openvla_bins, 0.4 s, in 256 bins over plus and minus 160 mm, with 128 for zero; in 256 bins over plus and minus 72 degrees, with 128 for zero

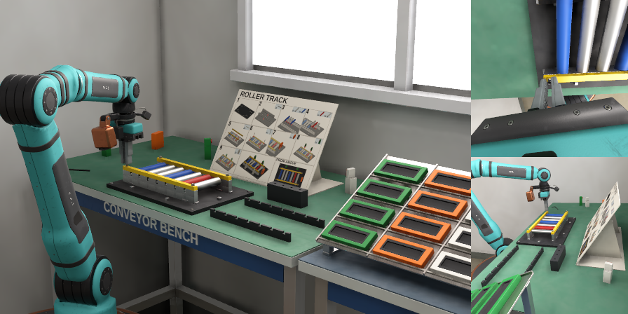R -346 9 2360, 1 97 25, 83 14 -55, 9. Base. Camera 1508, -1 -97 -25

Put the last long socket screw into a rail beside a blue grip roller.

128 129 128 128 138 131 1 128 128 128
